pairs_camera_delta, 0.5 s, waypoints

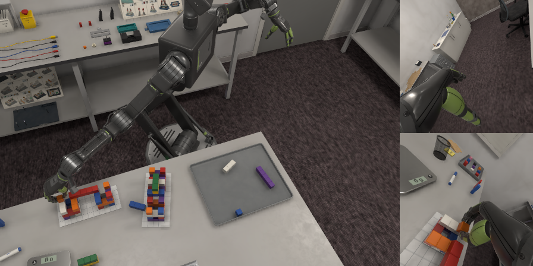R -607 280 1444, -6 59 80, -92 28 -27, 19, tips 14 30 124, 23 64 125, 6 64 126, -10 43 56, -22 42 51. L 407 -484 1747, -6 59 81, -90 -37 21, 96, tips 15 12 123, 21 -106 124, 4 -106 125, -13 -107 122, -28 -104 102. Base. Camera 1469, 6 -59 -81

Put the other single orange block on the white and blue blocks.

R: position x=+0 y=+0 z=+0 rotation rx=+0.0 ry=+0.1 rz=+0.0 grip=+16 thumb thumb_x=+1 thumb_y=-8 thumb_z=+0 index index_x=+0 index_y=+8 index_z=+0 middle middle_x=+0 middle_y=+8 middle_z=-1 ring ring_x=+0 ring_y=-2 ring_z=+4 little little_x=+1 little_y=-3 little_z=+3 | L: position x=+0 y=+0 z=+0 rotation rx=+0.0 ry=-0.1 rz=+0.0 | base forward=+0 left=+0 turn_left=+0.0
